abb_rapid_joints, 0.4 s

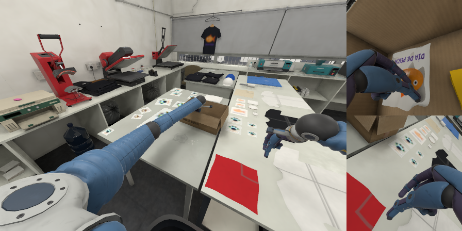R joints 86 54 -84 125 -119 77 -109, 619 -161 202, -9 9 -99, 99 9 -8, 17, tips 17 18 144, 15 67 142, 6 33 80, -9 31 70. L joints 63 22 -48 55 25 -76 52, 1004 299 24, -6 -2 -100, -87 -50 6, 9, tips 16 -23 145, 15 -59 142, 6 -35 80, -9 -31 71. Torso joints 421. Camera 81 42 649, 73 41 -54, 49 -87 -1
T_ROB_R: MoveAbsJ [85.9,53.7,-84.1,125.5,-119.5,76.5,-108.9], vmax, fine, tool0;
T_ROB_R: g_MoveTo 16.7;
T_ROB_R: Set_thumb [16.8,18.4,144.5];
T_ROB_R: Set_index [15.1,66.8,142.1];
T_ROB_R: Set_middle [6.3,33.4,80.3];
T_ROB_R: Set_ring [-8.7,31.1,70.4];
T_ROB_L: MoveAbsJ [62.6,21.6,-48.0,55.0,24.6,-76.1,52.3], vmax, fine, tool0;
T_ROB_L: g_MoveTo 9.3;
T_ROB_L: Set_thumb [16.2,-22.8,144.8];
T_ROB_L: Set_index [15.1,-59.3,141.7];
T_ROB_L: Set_middle [6.0,-34.8,79.9];
T_ROB_L: Set_ring [-8.9,-31.4,70.7];
Set_torso [420.6];

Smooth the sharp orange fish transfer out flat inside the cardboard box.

T_ROB_R: g_MoveTo 18.4;
T_ROB_R: Set_thumb [15.0,15.7,143.9];
T_ROB_R: Set_index [15.0,66.7,142.7];
T_ROB_R: Set_middle [6.6,34.7,80.8];
T_ROB_R: Set_ring [-8.7,31.1,70.5];
T_ROB_L: MoveAbsJ [61.0,22.7,-47.9,59.2,24.1,-78.1,53.8], vmax, fine, tool0;
T_ROB_L: g_MoveTo 8.9;
T_ROB_L: Set_thumb [14.7,-23.2,144.3];
T_ROB_L: Set_index [14.8,-59.6,141.7];
T_ROB_L: Set_middle [6.1,-34.2,80.2];
T_ROB_L: Set_ring [-9.6,-31.4,70.1];
